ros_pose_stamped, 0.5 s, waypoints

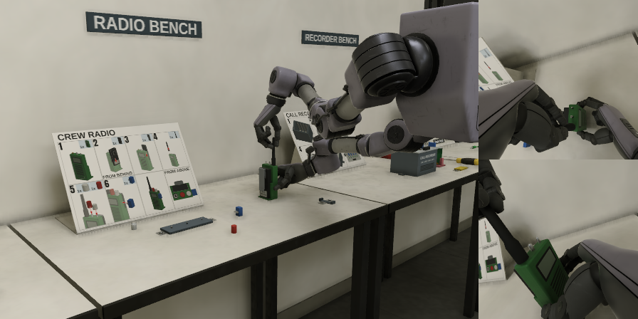R 678 105 844, -14 85 -50, 99 17 1, 54, tips 15 13 124, 24 82 125, 5 81 125, -12 43 55, -28 40 51. L 659 103 992, -25 -24 -94, -66 -67 34, 0, tips 16 -39 123, 21 -55 125, 5 -54 125, -11 -40 63, -27 -37 57. Base. Camera -640 875 1229, 88 -43 -19, -44 -90 -1
right_pose: {position: {x: 0.6780, y: 0.1046, z: 0.8441}, orientation: {x: -0.555, y: -0.665, z: -0.326, w: 0.378}}
right_gripper: {position: 0.0539}
right_thumb: {thumb_x: 0.0155, thumb_y: 0.0127, thumb_z: 0.1242}
right_index: {index_x: 0.0237, index_y: 0.0818, index_z: 0.1255}
right_middle: {middle_x: 0.0050, middle_y: 0.0814, middle_z: 0.1250}
right_ring: {ring_x: -0.0118, ring_y: 0.0427, ring_z: 0.0555}
right_little: {little_x: -0.0277, little_y: 0.0401, little_z: 0.0508}
left_pose: {position: {x: 0.6589, y: 0.1033, z: 0.9923}, orientation: {x: 0.910, y: -0.376, z: -0.070, w: 0.160}}
left_gripper: {position: 0.0004}
left_thumb: {thumb_x: 0.0163, thumb_y: -0.0390, thumb_z: 0.1235}
left_index: {index_x: 0.0211, index_y: -0.0551, index_z: 0.1252}
left_middle: {middle_x: 0.0050, middle_y: -0.0538, middle_z: 0.1246}
left_ring: {ring_x: -0.0113, ring_y: -0.0396, ring_z: 0.0632}
left_little: {little_x: -0.0270, little_y: -0.0374, little_z: 0.0574}
base: {forward: 0.0000, left: 0.0000, turn_left: 0.000}

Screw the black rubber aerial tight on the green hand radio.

right_pose: {position: {x: 0.6775, y: 0.1043, z: 0.8429}, orientation: {x: -0.556, y: -0.665, z: -0.325, w: 0.379}}
right_gripper: {position: 0.0389}
right_thumb: {thumb_x: 0.0180, thumb_y: 0.0467, thumb_z: 0.1162}
right_index: {index_x: 0.0256, index_y: 0.0658, index_z: 0.1236}
right_middle: {middle_x: 0.0030, middle_y: 0.0635, middle_z: 0.1201}
right_ring: {ring_x: -0.0117, ring_y: 0.0428, ring_z: 0.0554}
right_little: {little_x: -0.0275, little_y: 0.0402, little_z: 0.0508}
left_pose: {position: {x: 0.6579, y: 0.1007, z: 0.9921}, orientation: {x: 0.560, y: -0.810, z: -0.140, w: 0.102}}
left_gripper: {position: 0.0000}
left_thumb: {thumb_x: 0.0170, thumb_y: -0.0569, thumb_z: 0.1163}
left_index: {index_x: 0.0201, index_y: -0.0454, index_z: 0.1213}
left_middle: {middle_x: 0.0050, middle_y: -0.0453, middle_z: 0.1206}
left_ring: {ring_x: -0.0114, ring_y: -0.0402, ring_z: 0.0579}
left_little: {little_x: -0.0271, little_y: -0.0379, little_z: 0.0536}
